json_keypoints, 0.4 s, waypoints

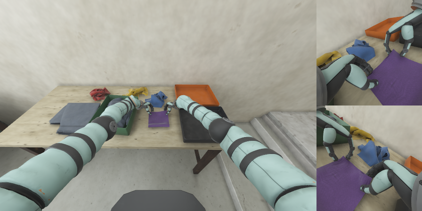R 653 -59 833, -15 36 -92, 97 25 -6, 25, tips 13 21 105, 18 58 106, 3 58 105. L 654 51 833, -16 -42 -89, -96 28 4, 25, tips 13 -20 104, 17 -58 105, 4 -58 105. Base. Head 0 40. Camera 117 0 1427, 71 0 -70, 0 -100 0
{"right": {"points": [670.7, -102.2, 944.0, 631.3, -64.4, 834.8, 674.5, -53.4, 832.2], "thumb": [12.5, 20.6, 104.6], "index": [17.6, 57.7, 105.7], "middle": [3.2, 58.2, 105.5]}, "left": {"points": [672.4, 100.9, 940.2, 632.0, 57.0, 833.7, 675.5, 44.4, 832.0], "thumb": [12.8, -20.2, 104.3], "index": [17.4, -58.2, 105.1], "middle": [3.7, -58.1, 105.4]}, "base": [0.0, 0.0, 0.000], "head": [0.000, 0.699]}

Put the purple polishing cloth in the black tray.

{"right": {"points": [671.0, -104.7, 976.1, 634.7, -66.8, 865.8, 678.3, -55.8, 864.4], "thumb": [12.6, 20.7, 104.3], "index": [17.6, 57.6, 105.8], "middle": [3.3, 57.6, 105.9]}, "left": {"points": [675.7, 103.9, 969.7, 638.4, 60.0, 862.0, 682.0, 47.4, 861.5], "thumb": [12.9, -20.9, 104.1], "middle": [3.7, -58.2, 105.4]}, "base": [-0.1, 0.0, 0.000]}
